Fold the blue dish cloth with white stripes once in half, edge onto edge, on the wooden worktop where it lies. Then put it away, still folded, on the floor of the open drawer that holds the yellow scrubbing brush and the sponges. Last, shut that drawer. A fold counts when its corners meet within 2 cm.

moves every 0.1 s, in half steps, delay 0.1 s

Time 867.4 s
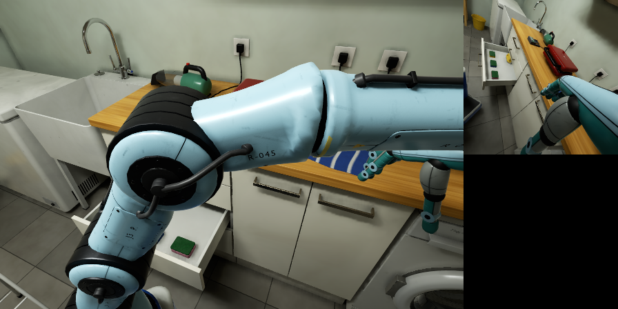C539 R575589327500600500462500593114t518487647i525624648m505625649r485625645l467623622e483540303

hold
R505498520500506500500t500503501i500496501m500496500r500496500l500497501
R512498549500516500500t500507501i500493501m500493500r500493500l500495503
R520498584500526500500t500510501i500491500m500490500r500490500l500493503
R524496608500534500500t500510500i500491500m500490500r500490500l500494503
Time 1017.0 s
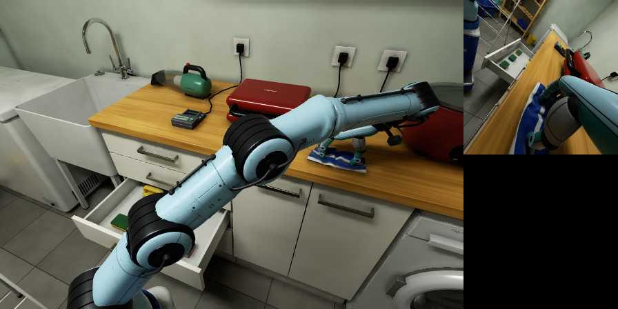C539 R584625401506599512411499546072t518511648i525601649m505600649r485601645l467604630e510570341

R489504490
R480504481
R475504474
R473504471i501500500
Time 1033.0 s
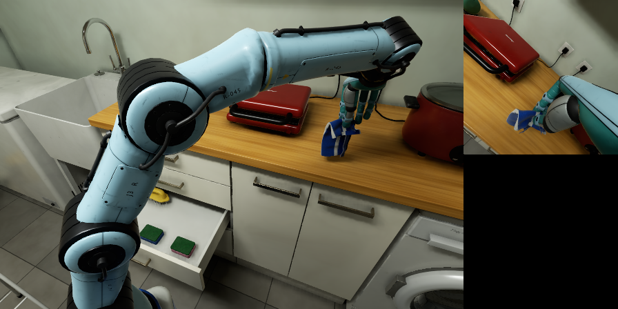C539 R581590400505600499532499595000t517546649i526562650m505563650r485557644l467560630e473539326

R518498491500548500500
R520500491500546500500
R520500491500546500500
R520500491500548500500
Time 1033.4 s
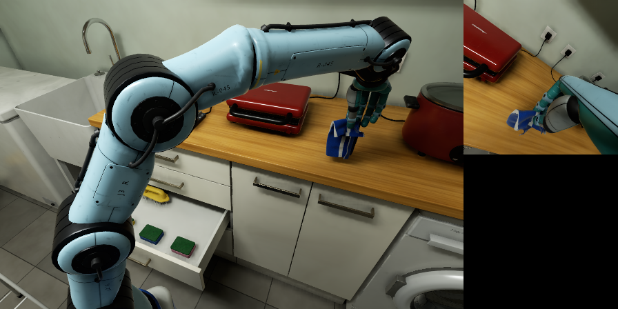C539 R584590398504600498558500582000t517546649i526562650m505563650r485557644l467560630e470537326

R520500491500548500500
R520498491500548500500
R520500491500546500500
R522500490500548500500
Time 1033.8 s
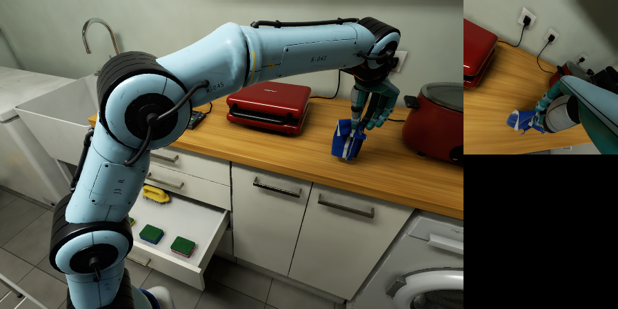C539 R588590397502600498578500562000t517546649i526562650m505563650r485557644l467560630e468537327

R520500491500548500500
R520500491500548500500
R520498491499546498500
R522498490499548498500
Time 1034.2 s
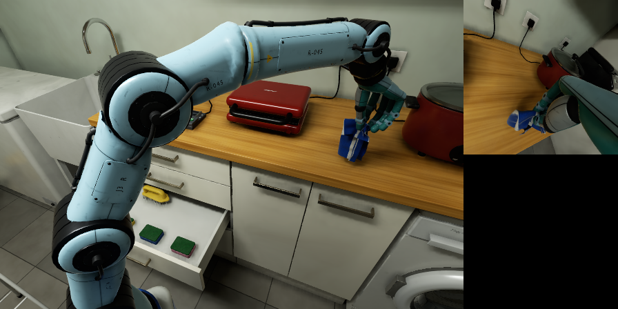C539 R591590395501600498593500538000t517546649i526562650m505563650r485557644l467560630e469538329

R520498491502548499500
R520500491500548500500
R520500491500546500500
R522502490500546500500
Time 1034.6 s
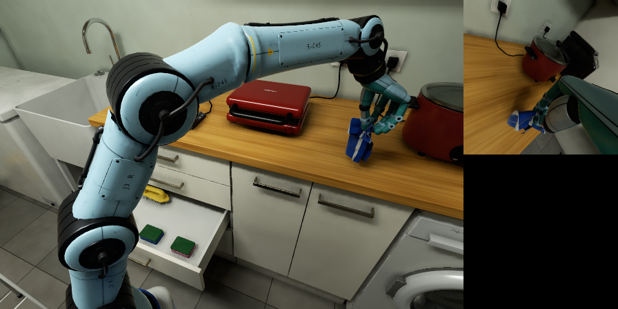C539 R595589393500600499599500510000t516546649i526562650m505563650r485557644l467560630e471539332

R520500491500548500500
R520500491500548500500
R520500491500548500500
R519500489499546498500
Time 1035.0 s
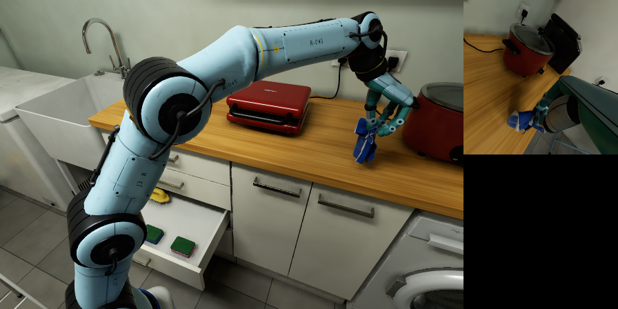C539 R598589392500600500598500482000t516546649i526562650m505563650r485557644l467560630e476543337

R518500491500542500500
R511500495500528500500
R505500497
hold
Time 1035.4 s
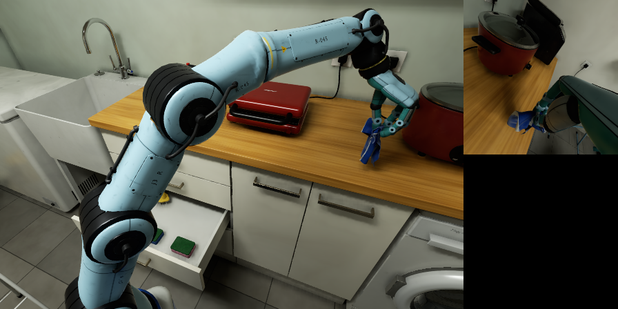C539 R601590390500600500592500461000t516546649i526562650m505563650r485557644l467560630e480546340

hold
hold
R500500500
hold
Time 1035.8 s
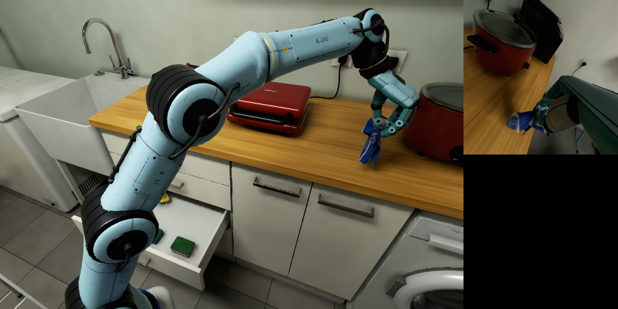C539 R601589390500600500592500460000t516546649i526562650m505563650r485557644l467560630e480546340

hold
hold
hold
hold
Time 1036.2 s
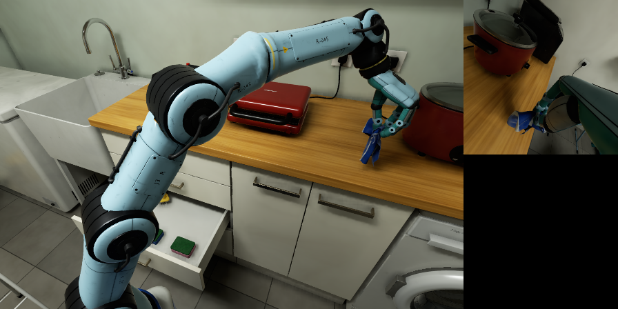C539 R601590390500600500592500460000t516546649i526562650m505563650r485557644l467560630e480546340

hold
hold
hold
hold
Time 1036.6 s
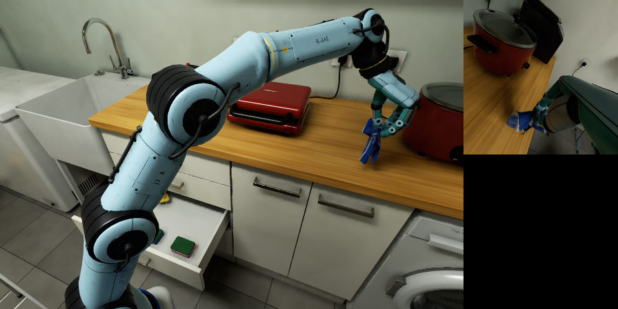C539 R601590390500600500592500460000t516546649i526562650m505563650r485557644l467560630e480546340

hold
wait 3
R498502501
R483520506
R467540514
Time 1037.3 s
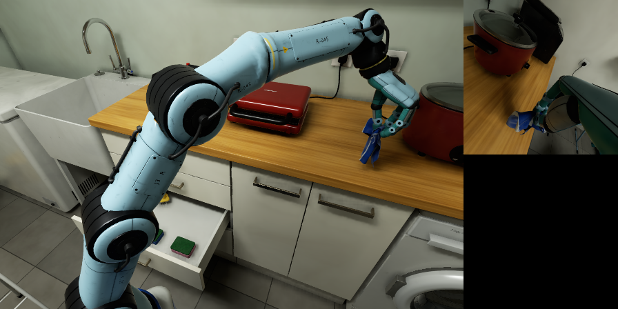C539 R601590390500600500592500460000t516546649i526562650m505563650r485557644l467560630e480546340

R452556520
R447560523
R443562525
R441562525
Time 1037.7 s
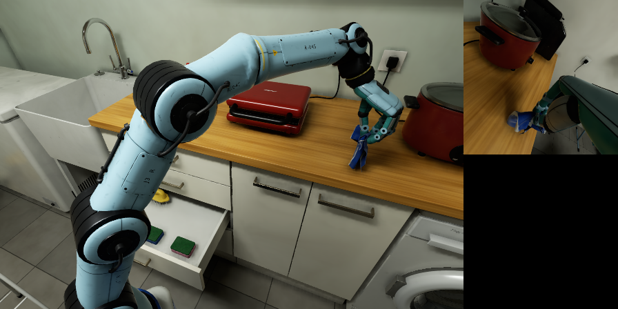C539 R593599394500600500592499460000t516546649i526562650m505563650r485557644l467560630e473543339

R441562525
R442558523
R446552521
R449544519
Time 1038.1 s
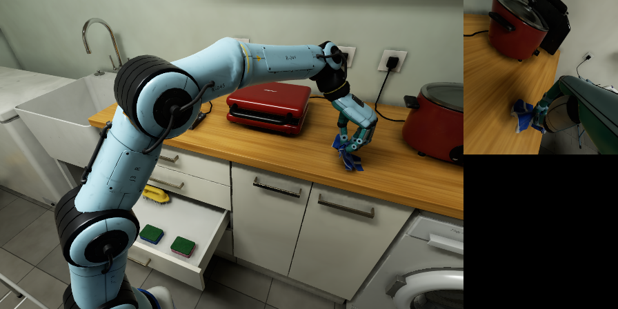C539 R583610398501600500592499460000t516546649i526562650m505563650r485557644l467560630e468541339

R452538520
R454534520
R455534521
R459534517
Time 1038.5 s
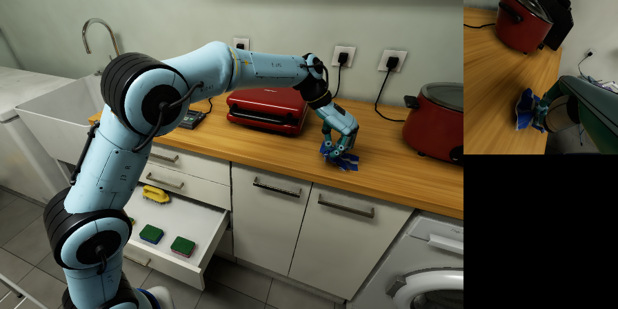C539 R575616402501600500592499460000t516546649i526562650m505563650r485557644l467560630e464540339

R469534514
R477534508
R488532503
R494530501
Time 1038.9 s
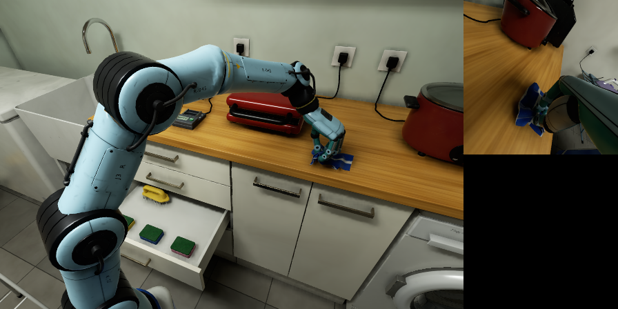C539 R570622404501600500592499460000t516546649i526562650m505563650r485557644l467560630e462540340

R498520501
hold
hold
hold
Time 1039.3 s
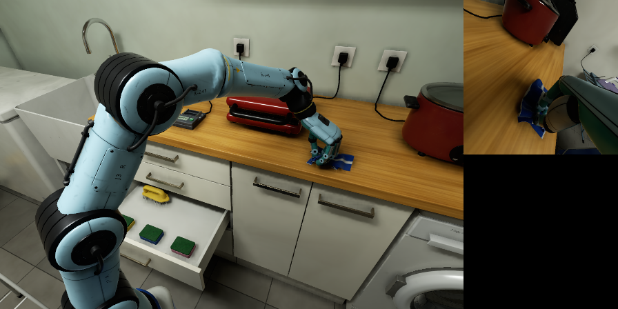C539 R569625404500600500592500460000t516546649i526562650m505563650r485557644l467560630e462541340

Rt503519493i498489496r500501501l500501500
Rt503508497i499499499m500503499r499508502l499507501
Rt502491499i499514501m500516500r499520501l498519501
Rt502479500i500523500m500521501r500522500l500528500
Rt501477501i500521500m500516500r501515499l501520499
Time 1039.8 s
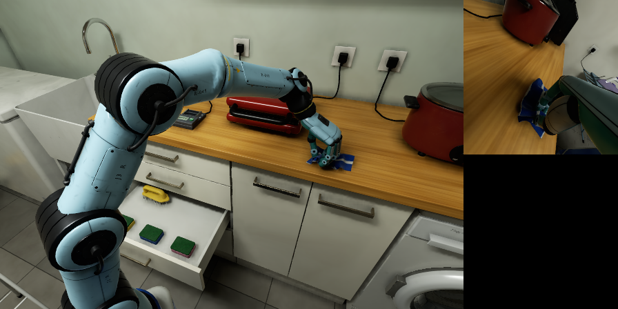C539 R569625404500600500592500460019t518538648i525573650m505576649r484576646l466579631e462541340

Rt500486500i500519498m500515499r501510499l501511499
Rt500496500i499512498m500511500r500507499l501503499
Rt500499500m500509500r500505500
R502498499t500499500i500498500m500504500
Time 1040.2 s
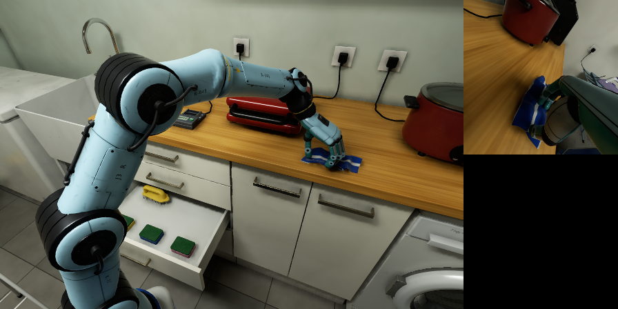C539 R569625404500600500592500460049t518525648i524593648m505591648r485587644l467589630e462541340

R502486499t500504500i501501501m500503500
R501472497t500510499i500498501m500498501
R503456488t501515497i500496500m500495500
R508450474t501515496i500493499m500494499
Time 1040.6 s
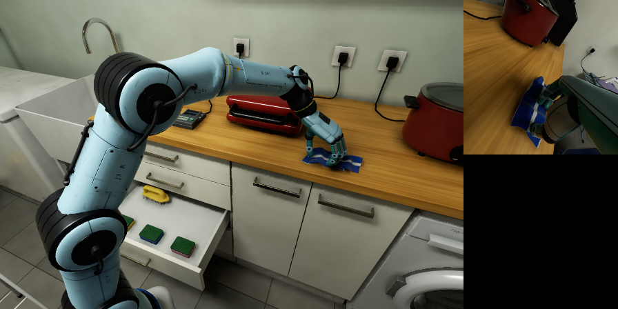C539 R570622404500600500592500460038t518534647i525590649m505590649r485587645l467589630e462540340

R513448458t500490501i500497500m500497500
R517452448
R516458446
R514466454
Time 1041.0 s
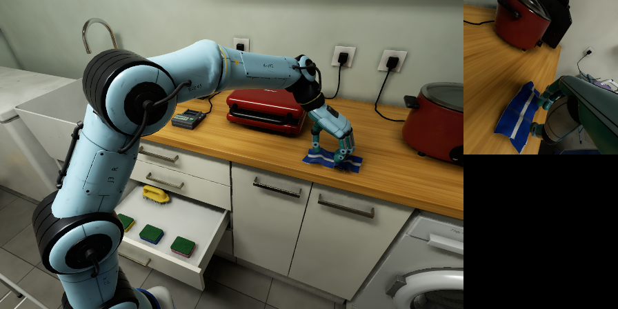C539 R572613396500600500592500460043t518526648i525587649m505587649r485587645l467589630e460538335

R509480472
hold
hold
hold
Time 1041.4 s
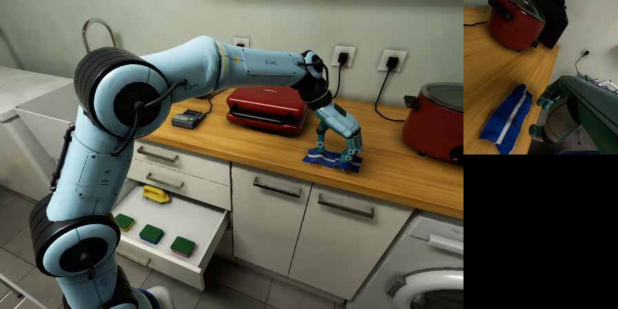C539 R573611392500600500592500460044t518525648i525587649m505587649r485587645l467589630e460537333

R519506517488504503500t500497500i500502500m500502500r500503500l500503500
R538514538479508508500t500494500i500506500m500506500r500506500l500507500
R555524556472510511500t500491500i500509500m500509500r500509500l500507500
R559528559470510512500t500490500i500510500m500510500r500510500l501507500
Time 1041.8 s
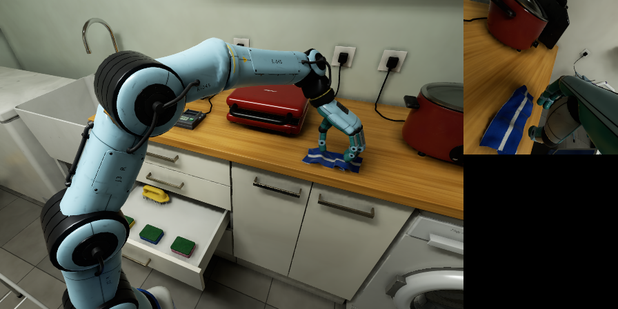C539 R578613396497600491590499457056t518519648i525593649m505593649r485593645l467596630e468542341

R552532553474508510500t500490500i500509500m500509500r500509500l501506501
R540538543479506508500
R524540528l500503500
R512542516l499503499
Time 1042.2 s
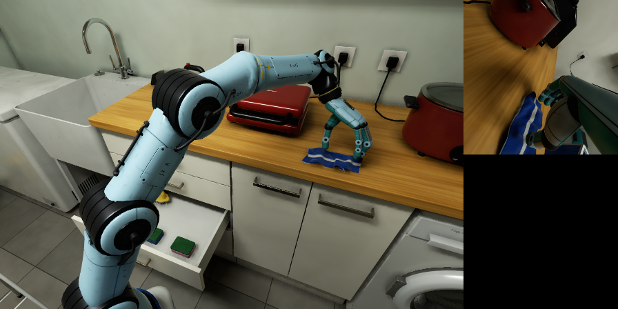C539 R585618404491597478589498454074t518509648i525601649m505602649r485602645l468602631e480553355

R506540508498500501500
R503536505
hold
R498512501
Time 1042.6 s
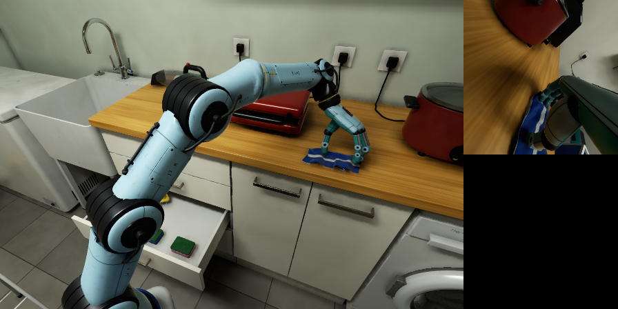C539 R586625405491597477588498453075t518509648i525602649m505602649r485602645l467605630e482556356

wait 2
R500500500
hold
R500502500
hold
R499506498
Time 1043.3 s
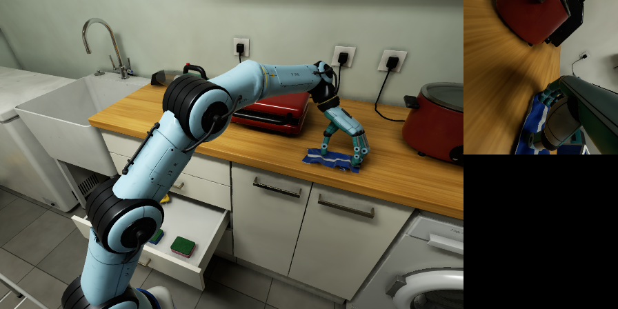C539 R586625405491597477589498454075t518509648i525602649m505602649r485602645l467605630e482556356

R499506498
hold
hold
R499506498499500498500
R499506498498500496500t500501500
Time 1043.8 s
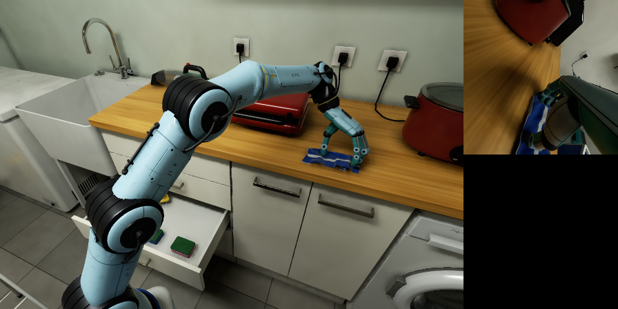C539 R586625405491597478588498453075t518509648i525602649m505602649r485602645l467605630e482555356

R499506498497500495500
hold
R497506495
R492506484
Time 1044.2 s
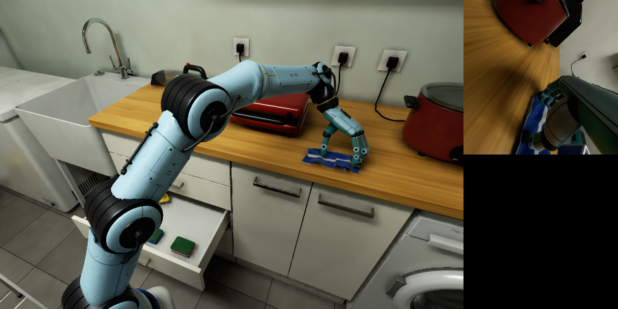C539 R586625405492597477588496453075t518509648i525602649m505602649r485602645l467605630e481555356

R489506472
R485502463
R483500459
R482500458t500502501
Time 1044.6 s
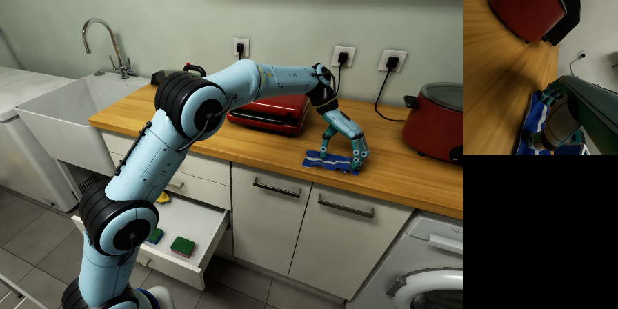C539 R584625399492597477588496453075t518509648i525602649m505602649r485602645l467605630e479552352

R483498459
R482498458
R482498458
R480496458t500499500
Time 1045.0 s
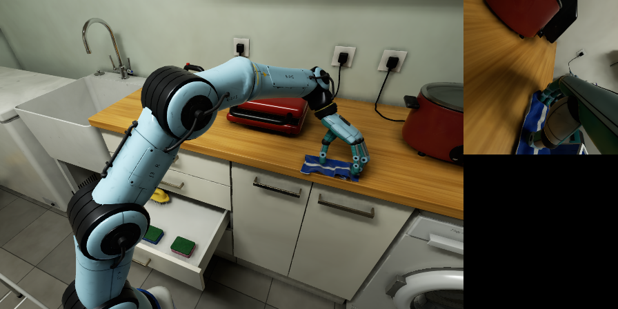C539 R581625392493597477588495453073t518511649i525602649m505602649r485602645l467605630e475548347

R481496460
R482498462
R487500468
hold
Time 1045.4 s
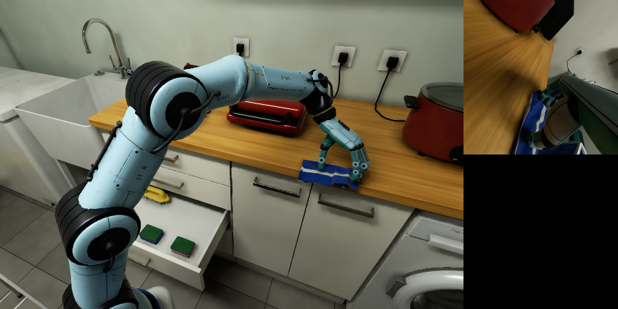C539 R578625386493597477588495454074t518510649i525602649m505602649r485602645l467605630e471545343

hold
hold
Rt500500499
hold
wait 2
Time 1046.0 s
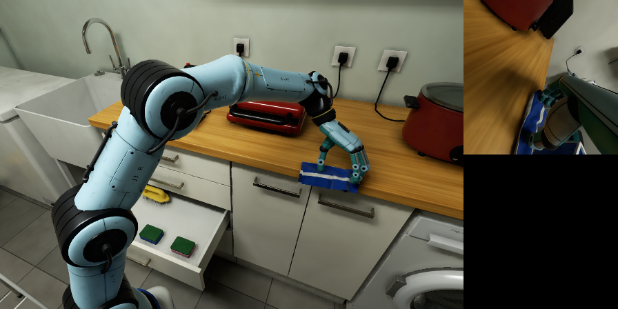C539 R578625385493597477588495453074t518510648i525602649m505602649r485602645l467605630e470544342

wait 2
R499504498501500502500
R499508498502500504500
R501510497
R499510498
R499510498501500502500
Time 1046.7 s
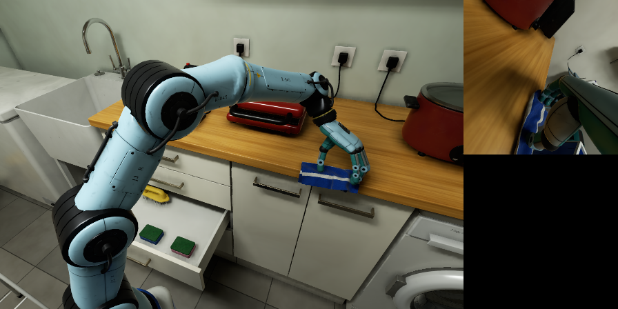C539 R578625385491597477588497453074t518509648i525602649m505602649r485602645l467605630e471544342

Rt500500501
R499508498
hold
hold
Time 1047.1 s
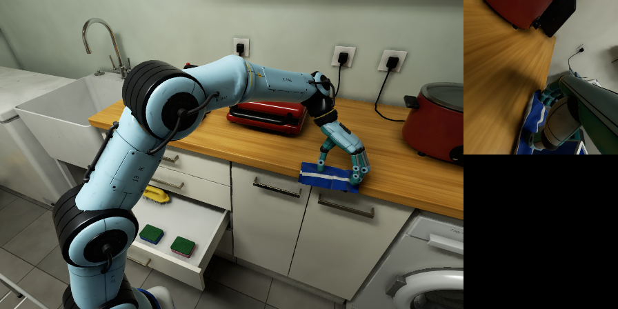C539 R578625385490597478588498453074t518510648i525602649m505602649r485602645l467605630e471544342

R500508500t500499500
R501508506
R505508515
R508508523t501499500
R511508528i501500501
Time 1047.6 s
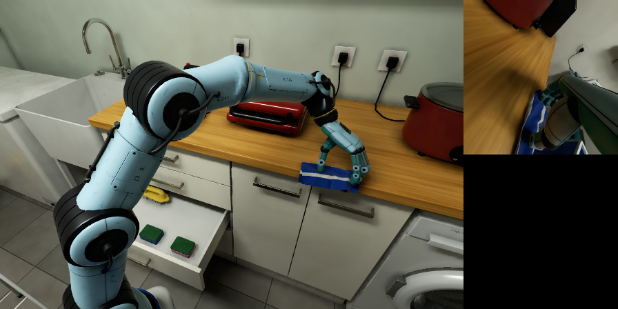C539 R578626386491597478588498453074t515510648i524602649m505602649r485602645l467605630e472545343

R511510528t504499500
R512512530
R512512530t505500500i502499500
R513512532t503503500i501500500m500499500r500498500l500498500
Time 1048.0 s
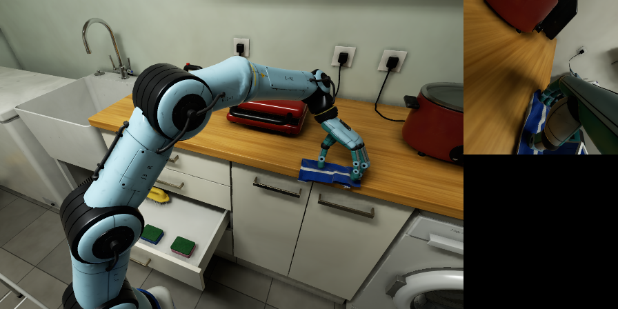C539 R580626390491597478588497453076t515508648i524603650m505602649r485602645l467605630e475548346

R513514532t503508500i501498500m500498500r500496500l500495500
R513514532t503509500i501497500m500497500r500495500
R513514532t503506500r500496500l500497500
R513514532i501497500m500498500r500497500l500497500
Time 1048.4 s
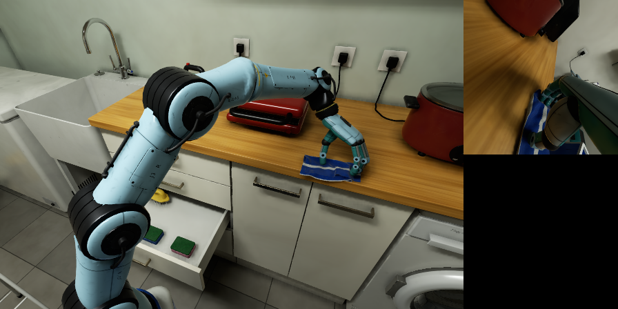C539 R582626395491597478588497453069t514514647i524602649m505600649r485598645l467600630e477550350

R513514532i501497500m500498500r500497500l500497500
R512514530i501497500m500498500r500497500l500497500
R513514532m500498500
R513514532t504500501r500498500l500498500
